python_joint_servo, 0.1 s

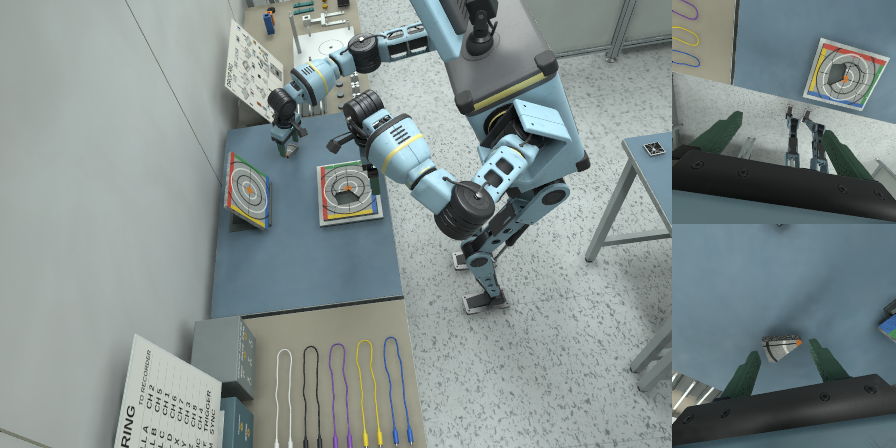R joints 108 6 -92 37 81 -81 -113, 689 -147 897, 11 -8 -99, 58 82 0, 68. L joints 142 54 -88 109 115 -108 59, 419 271 1172, -1 0 -100, 0 -100 0, 110. Torso joints 435. Base. Camera 426 1135 2158, 8 -59 -80, -99 7 -15
right.servo_j([1.880, 0.112, -1.604, 0.642, 1.419, -1.410, -1.974])
right.gripper.move(0.068)
left.servo_j([2.478, 0.947, -1.543, 1.901, 2.008, -1.878, 1.028])
left.gripper.move(0.110)
torso.move(0.435)
base.move(0.000, 0.000, 0.000)

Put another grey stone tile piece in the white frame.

right.servo_j([1.864, 0.105, -1.604, 0.630, 1.411, -1.395, -1.977])
